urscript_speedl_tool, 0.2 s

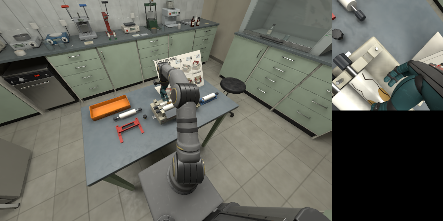R 0 538 546, 34 72 -61, -34 70 63, 45, tips 13 10 104, 17 68 106, 4 68 105. Base. Head -29 50. Camera 642, 0 76 65, 100 0 0

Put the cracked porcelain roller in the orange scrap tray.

speedl(in_tool([0.000, -0.010, 0.037, 0.29, 0.01, -0.01]), a=5)
rq_move(113)
set_thumb([0.000, 0.000, 0.000])
set_index([0.000, 0.000, 0.000])
set_middle([0.000, 0.000, 0.000])
set_base([0.000, 0.000, 0.00])
set_head([0.00, 0.00])
